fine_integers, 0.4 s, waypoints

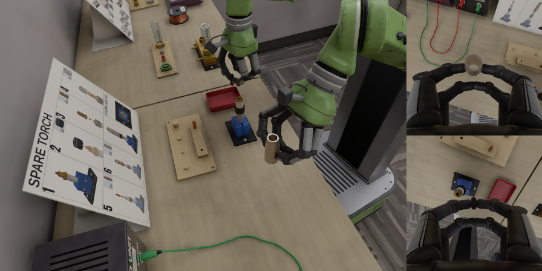R 516 -60 166, 5 0 -100, 10 -99 0, 5, tips 19 -11 130, 18 10 131, -18 5 128, -18 -6 129. L 596 205 195, 56 1 -83, 2 -100 0, 20, tips 18 17 131, 18 -20 131, -18 -5 131, -18 5 131. Base. Camera 828 455 640, -22 -62 -75, -88 46 -12
51557,-6038,16649,-31343,-1577,-840,491,1858,-1066,13004,1842,1025,13076,-1842,539,12843,-1842,-565,12885,59643,20493,19471,-29969,-244,-9110,2042,1801,1654,13069,1842,-1988,13095,-1842,-503,13076,-1842,533,13115,0,0,0

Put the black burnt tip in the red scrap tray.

51620,-12373,15724,-29705,8247,-2384,0,1851,-375,12527,1842,-211,12259,-1842,-373,12274,-1842,414,12303,59598,20423,19538,-29959,-247,-9120,527,1879,851,12586,1642,-787,12594,-1842,695,12362,-1842,-671,12400,-11,-1,0
